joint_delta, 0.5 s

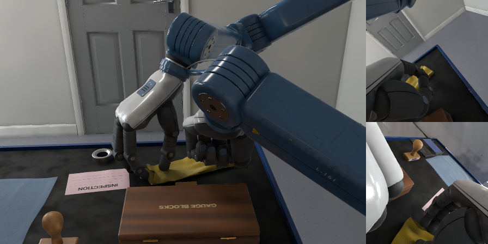R joints 59 10 -66 90 36 -78 44, 757 154 21, -6 3 -100, 91 41 -4, 26, tips 21 43 177, 30 90 178, 6 90 177, -18 91 173, -39 94 155. L joints 30 44 -24 109 86 -89 -49, 611 243 33, 0 -2 -100, -2 100 -2, 0, tips 47 -111 134, 41 -156 173, 8 -57 90, -14 -54 83, -31 -53 77. Torso joints 467. Camera 702 853 453, -1 -90 -43, -100 3 -2

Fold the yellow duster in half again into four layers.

R499498499493500504498496t501506499i500498499m500500500r500495500l500495500 L501500500499500500499500t500500500i500500500m500500500r501500500l500500500
